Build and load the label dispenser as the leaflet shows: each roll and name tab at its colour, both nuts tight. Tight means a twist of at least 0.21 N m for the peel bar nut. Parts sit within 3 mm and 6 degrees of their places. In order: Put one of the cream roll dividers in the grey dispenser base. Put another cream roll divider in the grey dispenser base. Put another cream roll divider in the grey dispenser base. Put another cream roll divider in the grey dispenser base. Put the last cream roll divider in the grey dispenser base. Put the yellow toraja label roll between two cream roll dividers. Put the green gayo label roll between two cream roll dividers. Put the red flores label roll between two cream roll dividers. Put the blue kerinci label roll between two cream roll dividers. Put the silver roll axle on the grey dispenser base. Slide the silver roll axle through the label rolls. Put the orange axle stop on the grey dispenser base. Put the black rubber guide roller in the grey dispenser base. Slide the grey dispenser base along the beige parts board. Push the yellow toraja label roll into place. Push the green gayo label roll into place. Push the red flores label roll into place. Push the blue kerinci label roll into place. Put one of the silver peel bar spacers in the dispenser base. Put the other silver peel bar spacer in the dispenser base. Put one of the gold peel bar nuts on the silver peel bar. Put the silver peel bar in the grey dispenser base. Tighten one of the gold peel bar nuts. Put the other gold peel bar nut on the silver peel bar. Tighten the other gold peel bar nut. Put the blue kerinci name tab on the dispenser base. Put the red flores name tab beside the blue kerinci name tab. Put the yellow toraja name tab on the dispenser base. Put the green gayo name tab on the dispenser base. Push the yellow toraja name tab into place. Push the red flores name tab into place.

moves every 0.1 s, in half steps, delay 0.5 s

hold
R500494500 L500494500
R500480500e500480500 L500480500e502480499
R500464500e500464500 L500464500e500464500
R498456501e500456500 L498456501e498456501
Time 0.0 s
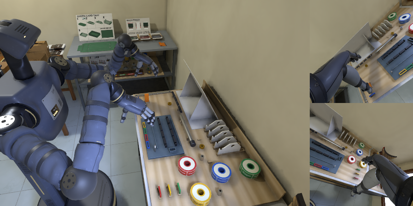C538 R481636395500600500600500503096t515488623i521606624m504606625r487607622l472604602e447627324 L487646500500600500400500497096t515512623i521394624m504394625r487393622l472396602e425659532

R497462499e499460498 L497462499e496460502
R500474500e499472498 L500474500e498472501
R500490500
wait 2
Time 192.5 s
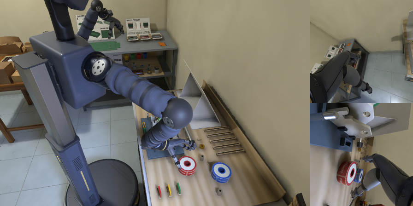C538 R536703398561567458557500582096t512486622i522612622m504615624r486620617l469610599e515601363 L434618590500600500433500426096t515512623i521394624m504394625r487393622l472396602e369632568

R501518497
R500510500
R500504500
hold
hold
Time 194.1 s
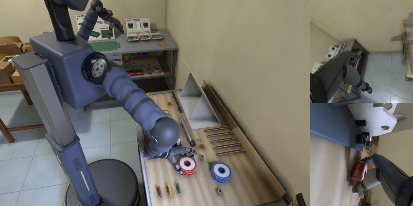C538 R537715396561567458557500582086t513498625i524600626m502597628r486620617l469610599e507613356 L434618590500600500433500426096t515512623i521394624m504394625r487393622l472396602e369632568

R500502500
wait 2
Re491506495
R500502500e476510484
Re464514476
Re456516472
Re447520470
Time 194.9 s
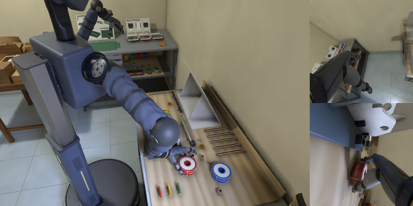C538 R537715396561567458557499582084t514497625i528597627m502596629r486620617l469610599e507613356 L434618590500600500433500426096t515512623i521394624m504394625r487393622l472396602e369632568

Re437524467
Re429528469
Re422532474
Re417536478
Re415538483
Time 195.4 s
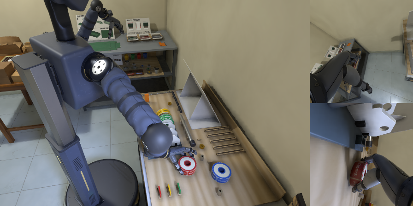C538 R537715397561567458557499582084t513497625i527597627m501596629r486620617l469610599e501615352 L434618590500600500433500426096t515512623i521394624m504394625r487393622l472396602e369632568

Re414540490
Re414542496
Re417544504
Re419544509
Re423544517
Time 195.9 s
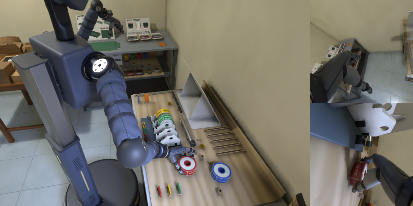C538 R537715397561567458557499582084t514497625i527597627m501596629r486620617l469610599e482622344 L434618590500600500433500426096t515512623i521394624m504394625r487393622l472396602e369632568

Re428542521
Re434540525
Re439540529
Re444538532
Re451534533
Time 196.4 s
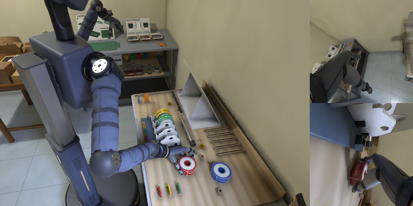C538 R537715397561567458557500582084t514497625i527597627m501596629r486620617l469610599e460632344 L434618590500600500433500426096t515512623i521394624m504394625r487393622l472396602e369632568

Re455532533
Re460530534
Re464528534
Re469526534
Re471524534
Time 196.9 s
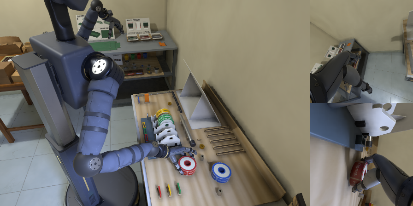C538 R537715397561567458557499582084t514498625i528597627m501596629r486620617l469610599e443643350 L434618590500600500433500426096t515512623i521394624m504394625r487393622l472396602e369632568

Re474524532
R502496499
R502490499
R504478498498502501500
R503466501
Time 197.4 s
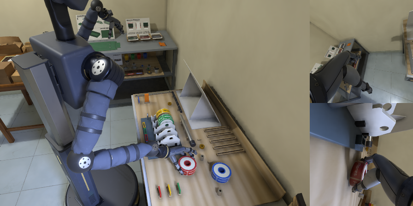C538 R537715397561567458557499582084t514498625i528597627m501596629r486620617l469610599e433650359 L434618590500600500433500426096t515512623i521394624m504394625r487393622l472396602e369632568

R503446501502504506500
R504430498506508510500
R502428504512510514500
R497438510518512518500
R492450518521514520500
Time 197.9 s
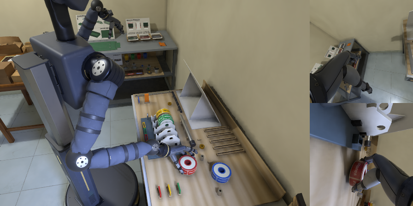C538 R538712396560567457558500582084t515497626i528597627m501596629r486620617l469610599e430652361 L434618590500600500433500426096t515512623i521394624m504394625r487393622l472396602e369632568

R490462523522514521500
R488466524522514521500e520500496
R490466523522516521500e510516509
R488468524522516521500
R487468527522514521500
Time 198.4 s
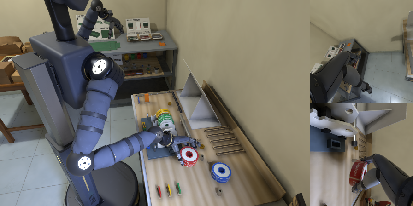C538 R537696398548578460564499577084t515497626i528597627m501596629r486620617l469610599e437643351 L434618590500600500433500426096t515512623i521394624m504394625r487393622l472396602e369632568

R487468527522514521500
R489468526522514521500
R490474523523514519500
R490478523525514518500
R486484525527514517500
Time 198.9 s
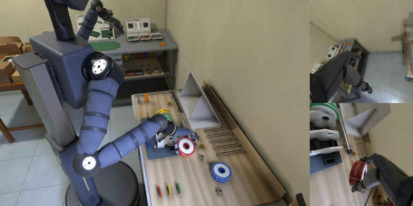C538 R533688405526593473575499567084t515497626i528597627m501596629r486620617l469610599e442643350 L434618590500600500433500426096t515512623i521394624m504394625r487393622l472396602e369632568

R488488529528514515500
R488492529528514515500e491526521
R490494528528514515500
R488494529528514515500
R485492528528514515500
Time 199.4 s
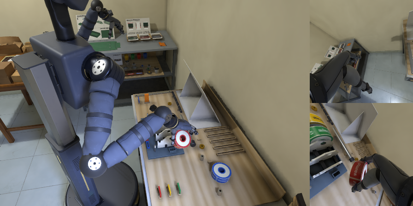C538 R530681412506600492583500556084t515498626i528597627m501596629r486620617l469610599e447644350 L434618590500600500433500426096t515512623i521394624m504394625r487393622l472396602e369632568

R485492528529514514500
R488492529529514512500
R490494528527514513500
R490496528527512513500
R489496531530512509500
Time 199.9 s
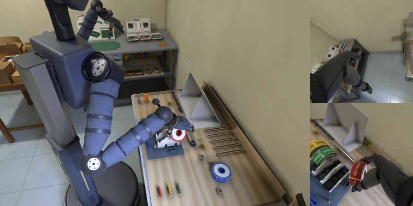C538 R526679421493598518589499545084t515498626i528597627m501596629r486620617l469610599e445650355 L434618590500600500433500426096t515512623i521394624m504394625r487393622l472396602e369632568

R487496536531512502500e462510522
R483500537532512498500e453498513
R480502536531512496500e451490507
R481502534530512494500e455488506
R484504535527510493500e465488504
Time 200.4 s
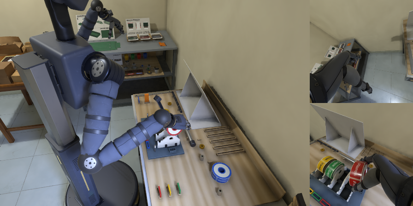C538 R522678430485589544594500533084t515498626i528597627m501596629r486620617l469610599e440655361 L434618590500600500433500426096t515512623i521394624m504394625r487393622l472396602e369632568

R489510531520506496500e479492502
R491516525510504498500e492498501
R492516518e499498498
R495510513
R496504506e506496493
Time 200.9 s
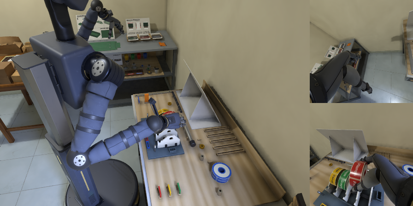C538 R518677441493573568597489521084t514498626i529597627m501597629r486620617l469610599e429654364 L434618590500600500433500426096t515512623i521394624m504394625r487393622l472396602e369632568

hold
R500500500
hold
hold
hold
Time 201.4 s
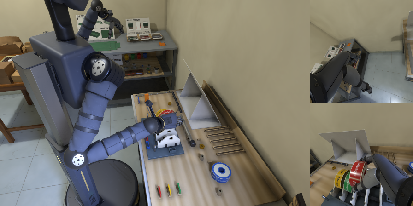C538 R516680446496568573597487518084t514498626i529597627m501597629r486620617l469610599e426654365 L434618590500600500433500426096t515512623i521394624m504394625r487393622l472396602e369632568

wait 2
R500500500497500499500
R500502500493500499500
R499502503493500499500e500504506
R498502501493502499500e502500499
R498502501491502499500
R500500500493500499500e505498496
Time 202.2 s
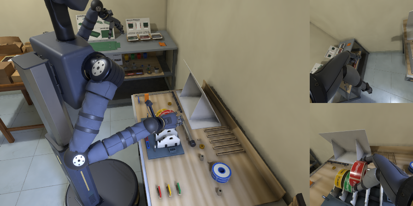C538 R516681447496568573597487518084t514498626i529597627m501597629r486620617l469610599e427653364 L434618590500600500433500426096t515512623i521394624m504394625r487393622l472396602e369632568

R500498500
R499502498
R500506500e505496491
R500508500e510492487
R498510501e509490485
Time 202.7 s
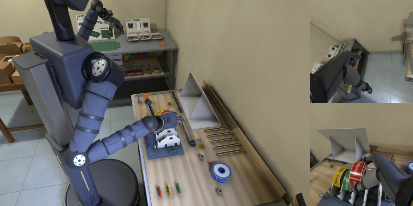C538 R516682447497573568598487518084t514498626i529597627m501596629r486620617l469610599e427654365 L434618590500600500433500426096t515512623i521394624m504394625r487393622l472396602e369632568

R497510499
R499510498e505494491
R500510500
R500512500
R500510500
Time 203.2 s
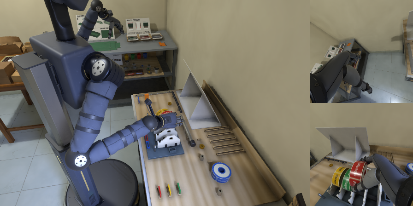C538 R516683447497574567597487518084t514498626i529597627m501596629r486620617l469610599e429653363 L434618590500600500433500426096t515512623i521394624m504394625r487393622l472396602e369632568

R502510499
R502510499
R500512500
R500510500
R500510500
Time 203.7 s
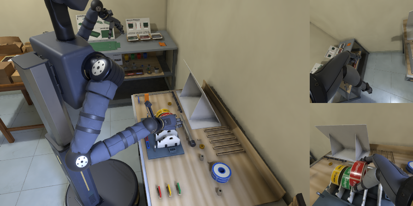C538 R516686447497574567597487518084t514498626i529597627m501597629r486620617l469610599e430652361 L434618590500600500433500426096t515512623i521394624m504394625r487393622l472396602e369632568

R500510500
R500512500
R500512500
R500510500
R500510500
